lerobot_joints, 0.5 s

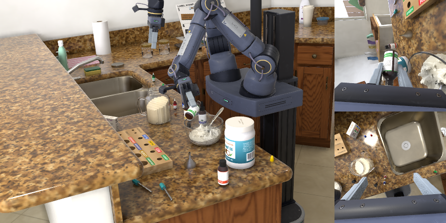R joints -61 28 -43 79 -6 78 36, 472 -73 310, 17 -4 -98, -26 -97 0, 110. L joints -42 57 -56 103 -67 51 33, 503 389 154, 17 92 -34, -26 -30 -92, 32. Torso joints 584. Base. Camera 1144 1723 732, -35 -86 -37, -92 40 -7
{"right_j1.pos": -60.8, "right_j2.pos": 28.5, "right_j3.pos": -42.8, "right_j4.pos": 78.8, "right_j5.pos": -5.8, "right_j6.pos": 78.4, "right_j7.pos": 36.0, "right_grip.pos": 100, "left_j1.pos": -41.6, "left_j2.pos": 56.7, "left_j3.pos": -56.0, "left_j4.pos": 103.4, "left_j5.pos": -66.8, "left_j6.pos": 50.6, "left_j7.pos": 33.5, "left_grip.pos": 29, "t1.pos": 583.9, "forward.pos": 0.0, "left.pos": 0.0, "turn_left.pos": 0.0}

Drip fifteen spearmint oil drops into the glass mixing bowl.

{"right_j1.pos": -60.8, "right_j2.pos": 28.4, "right_j3.pos": -42.8, "right_j4.pos": 78.8, "right_j5.pos": -5.8, "right_j6.pos": 78.4, "right_j7.pos": 36.0, "right_grip.pos": 100, "left_j1.pos": -42.3, "left_j2.pos": 57.4, "left_j3.pos": -57.7, "left_j4.pos": 103.0, "left_j5.pos": -65.5, "left_j6.pos": 49.7, "left_j7.pos": 43.0, "left_grip.pos": 0, "t1.pos": 583.9, "forward.pos": 0.1, "left.pos": 0.0, "turn_left.pos": 0.0}
